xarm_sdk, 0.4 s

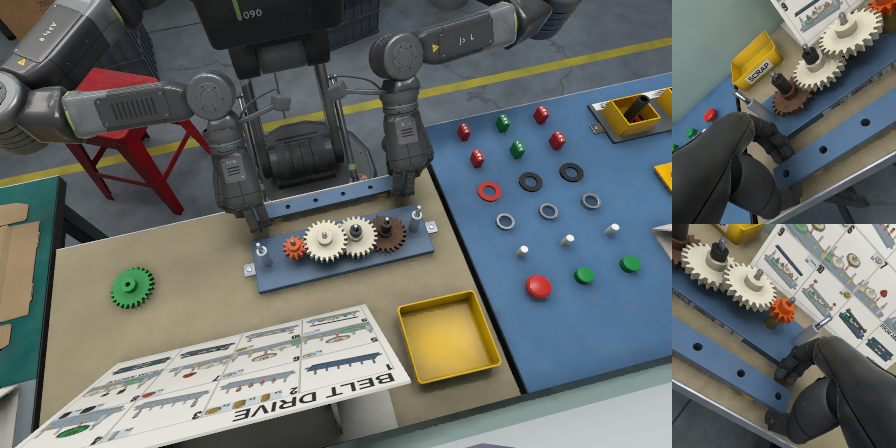R 451 -111 31, 0 0 -100, 100 0 0, 35, tips 15 22 124, 24 72 125, 6 73 125, -10 42 57, -22 41 52. L 448 153 29, 0 0 -100, -100 0 0, 30, tips 15 -24 124, 24 -70 125, 7 -70 125, -10 -42 56, -22 -42 51. Base. Camera 838 -24 673, -45 6 -89, 23 97 -5
right.set_servo_cartesian([450.7, -110.8, 31.3, 179.8, -0.2, 89.9])
right.set_gripper_position(312)
right.move_thumb(15.0, 22.0, 124.4)
right.move_index(24.1, 72.0, 125.4)
right.move_middle(6.4, 72.6, 125.2)
right.move_ring(-9.8, 41.8, 56.9)
right.move_little(-21.8, 40.9, 51.6)
left.set_servo_cartesian([448.2, 153.2, 28.9, -179.8, -0.1, -89.9])
left.set_gripper_position(269)
left.move_thumb(15.5, -24.4, 124.1)
left.move_index(23.8, -69.9, 125.3)
left.move_middle(6.6, -69.6, 125.1)
left.move_ring(-10.5, -42.1, 56.3)
left.move_little(-21.9, -41.9, 50.9)
base.move(0.0, 0.0, 0.0)

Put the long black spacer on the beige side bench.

right.set_servo_cartesian([471.4, -116.3, 88.0, 179.9, -0.1, 99.9])
right.set_gripper_position(345)
right.move_thumb(15.1, 19.8, 124.4)
right.move_index(24.1, 74.1, 125.4)
right.move_middle(6.4, 74.5, 125.2)
right.move_ring(-9.8, 40.8, 63.6)
right.move_little(-21.3, 40.0, 56.6)
left.set_servo_cartesian([483.0, 134.3, 76.1, -179.9, -0.1, -100.2])
left.set_gripper_position(299)
left.move_thumb(15.5, -22.8, 124.1)
left.move_index(23.8, -70.7, 125.3)
left.move_middle(6.6, -70.9, 125.1)
left.move_ring(-9.9, -39.9, 61.4)
left.move_little(-21.7, -40.8, 56.3)
base.move(-0.2, 0.0, 0.0)
